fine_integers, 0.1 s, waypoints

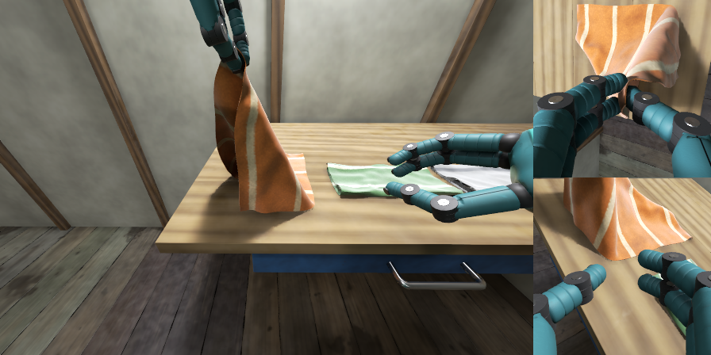R 397 -179 944, 62 65 -44, 78 -52 34, 26, tips 0 -22 145, 12 21 147, -12 21 146. L 472 42 1079, 42 -23 -88, -90 0 -43, 0, tips 0 7 146, 12 -4 147, -12 -6 147. Base. Head 0 32. Camera 198 0 1067, 85 0 -53, 0 -100 0
39746,-17933,94377,-20590,-14059,-15241,2631,0,-2228,14515,1151,2124,14673,-1152,2102,14650,47174,4194,107881,-20049,21130,-7065,0,0,666,14610,1151,-378,14703,-1151,-583,14689,0,0,0,-15,5581

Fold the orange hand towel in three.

40528,-17811,95087,-20690,-12665,-14705,2624,0,-2226,14521,1151,2148,14685,-1152,2153,14634,48251,3313,110266,-19866,21086,-7460,0,0,-864,13828,1151,863,14099,-1152,557,14121,13,-5,0,-15,5564
